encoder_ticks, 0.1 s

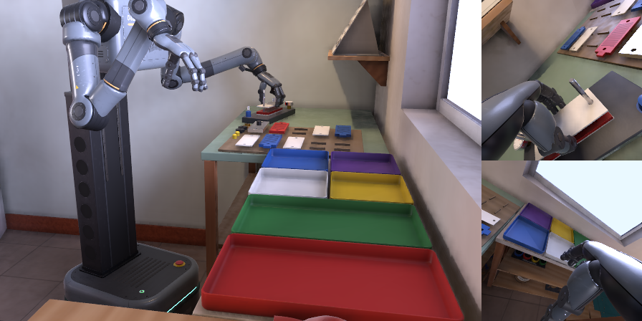R joints 11 18 -3 143 14 -115 20, 453 -247 1042, 0 0 -100, 100 0 0, 96, tips 17 -13 122, 29 106 123, 6 107 125, -18 107 121. L joints -26 28 38 119 54 -75 -22, 342 554 867, 0 1 -100, -100 0 0, 51, tips 17 -12 124, 27 -80 125, 6 -80 125, -14 -43 56. Torso joints 666. Base. Camera 1195 -1297 1198, -46 85 -28, 88 47 0
2178,2253,2015,3679,2212,738,2273,96,17,-13,122,29,106,123,6,107,125,-18,107,121,1752,2364,2482,3402,2660,1197,1794,51,17,-12,124,27,-80,125,6,-80,125,-14,-43,56,666,0,0,2048

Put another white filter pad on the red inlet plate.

2178,2253,2015,3679,2212,738,2273,96,17,-13,122,29,106,124,6,107,125,-18,107,121,1751,2355,2469,3389,2651,1216,1782,36,18,-23,123,27,-75,125,6,-75,124,-13,-43,56,666,0,0,2048
